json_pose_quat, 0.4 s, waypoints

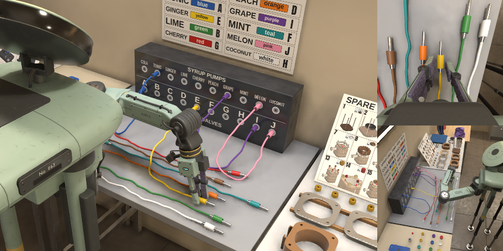R 512 -208 23, 2 -22 -98, -100 -9 0, 24. Base. Camera -423 -712 923, 73 43 -52, 53 -85 4
{"arm": {"position": [0.512, -0.208, 0.023], "rotation": [0.075, 0.734, -0.670, 0.081], "gripper": 0.024}, "base": [0.000, 0.000, 0.000]}

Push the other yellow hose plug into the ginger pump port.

{"arm": {"position": [0.512, -0.208, 0.021], "gripper": 0.000}}
